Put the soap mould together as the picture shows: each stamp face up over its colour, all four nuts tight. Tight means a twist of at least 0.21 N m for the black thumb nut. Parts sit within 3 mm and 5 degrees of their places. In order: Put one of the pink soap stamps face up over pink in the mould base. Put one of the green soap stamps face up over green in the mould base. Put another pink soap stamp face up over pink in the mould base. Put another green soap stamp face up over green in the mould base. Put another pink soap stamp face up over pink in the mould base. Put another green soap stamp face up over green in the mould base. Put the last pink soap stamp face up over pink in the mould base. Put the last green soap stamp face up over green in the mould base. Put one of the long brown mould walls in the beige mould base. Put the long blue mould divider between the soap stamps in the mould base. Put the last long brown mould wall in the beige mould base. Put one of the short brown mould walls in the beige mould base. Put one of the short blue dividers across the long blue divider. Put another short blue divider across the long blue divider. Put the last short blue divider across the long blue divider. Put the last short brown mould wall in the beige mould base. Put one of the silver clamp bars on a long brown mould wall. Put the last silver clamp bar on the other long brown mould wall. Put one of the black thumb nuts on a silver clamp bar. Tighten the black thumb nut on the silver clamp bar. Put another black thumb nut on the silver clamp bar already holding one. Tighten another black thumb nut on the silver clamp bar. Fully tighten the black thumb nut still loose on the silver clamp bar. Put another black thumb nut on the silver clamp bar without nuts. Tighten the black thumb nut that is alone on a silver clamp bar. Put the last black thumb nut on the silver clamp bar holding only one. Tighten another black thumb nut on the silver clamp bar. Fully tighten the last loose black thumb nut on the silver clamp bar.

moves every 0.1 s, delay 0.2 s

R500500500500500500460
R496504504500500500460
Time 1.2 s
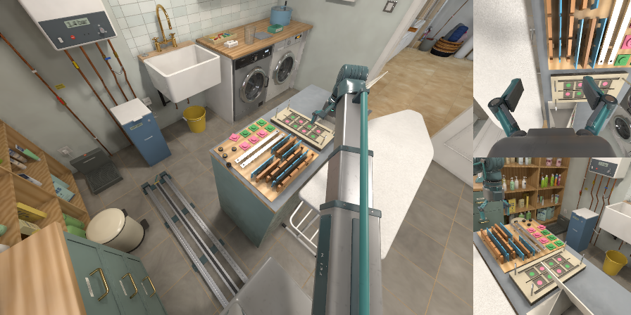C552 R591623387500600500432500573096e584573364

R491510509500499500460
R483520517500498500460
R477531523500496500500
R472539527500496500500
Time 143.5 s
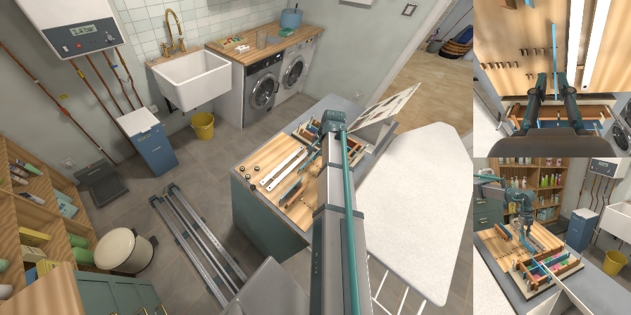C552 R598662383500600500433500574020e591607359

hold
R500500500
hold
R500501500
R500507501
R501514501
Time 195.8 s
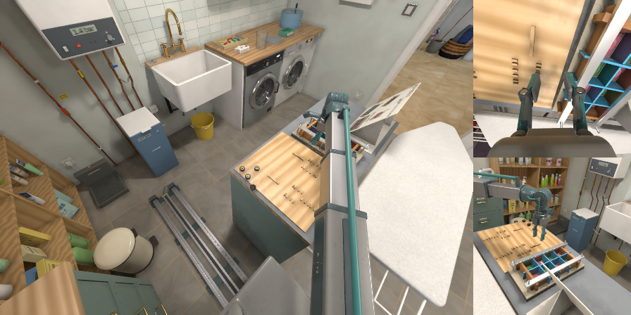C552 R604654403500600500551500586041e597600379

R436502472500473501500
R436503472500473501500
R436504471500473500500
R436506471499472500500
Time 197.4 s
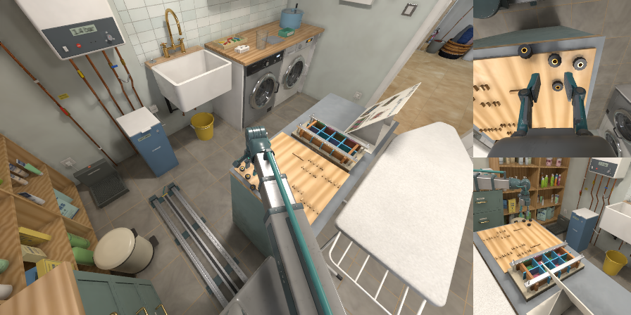C552 R522667367500600500436500577041e525612342

hold
hold
hold
R500503502
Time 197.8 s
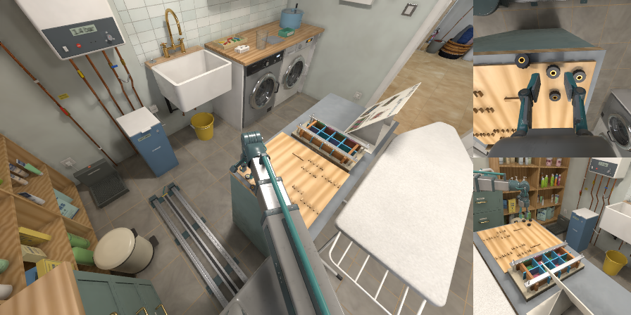C552 R518672365500600500432500573041e523615340

R501507504
R501511504
R501514502
R500515500
R500515500
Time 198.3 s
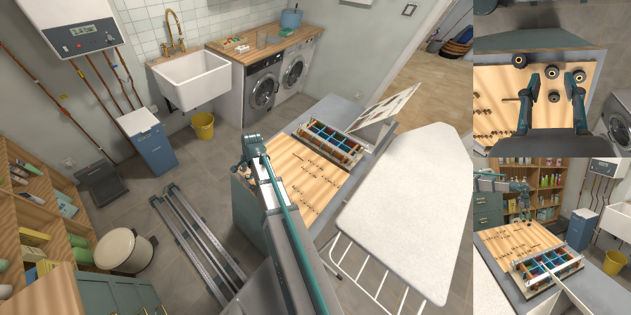C552 R518674366500600500432500573041e523617341

R500512500
R500509500500500501500
R500506500
hold
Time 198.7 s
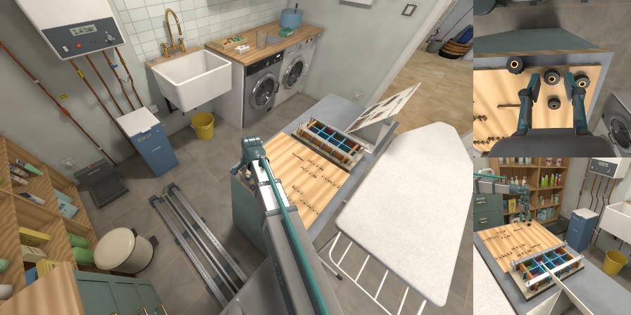C552 R518679366500600500432500574041e523621341

hold
hold
R500500500500500500460
hold
hold
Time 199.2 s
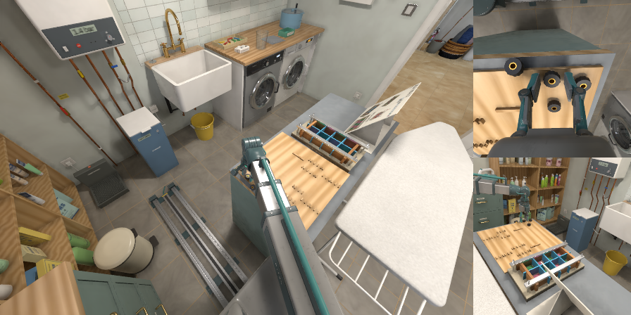C552 R518680366499600500432499573041e524622341

hold
hold
hold
hold
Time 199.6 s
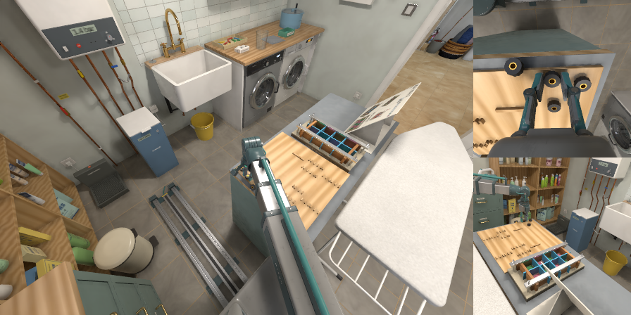C552 R518680366499600500432499573029e524622341

R500498500
R500496500
R500492500
R500488500
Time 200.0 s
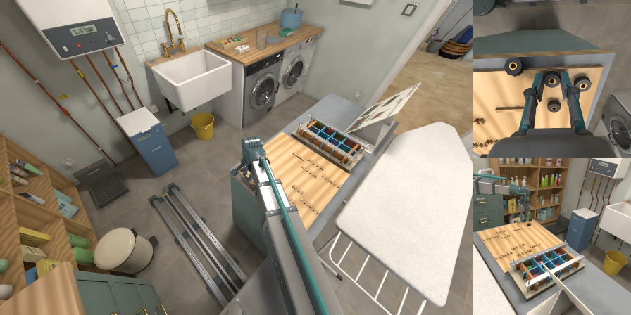C552 R518680366499600500432499573029e524622341

R500481500
R500476500
R500480500
hold
